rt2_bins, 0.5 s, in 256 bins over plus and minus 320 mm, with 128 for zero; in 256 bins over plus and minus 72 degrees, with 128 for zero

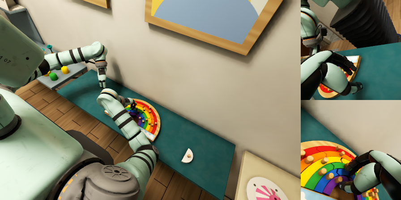R 436 10 59, 4 -6 -100, 95 -29 5, 25, tips 13 21 105, 20 59 106, 5 59 105. L 462 214 100, 0 0 -100, 64 77 0, 26, tips 13 -20 104, 20 -58 106, 6 -59 105. Base. Camera 70 -300 707, 58 29 -76, 53 -85 8

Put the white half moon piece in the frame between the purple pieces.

0 126 102 130 128 128 126 172 128 128 128 128 128 128 128 128 128 128 128 128 128 128 128 174 128 128 128 128 128 128 128 128 128 128 128 128
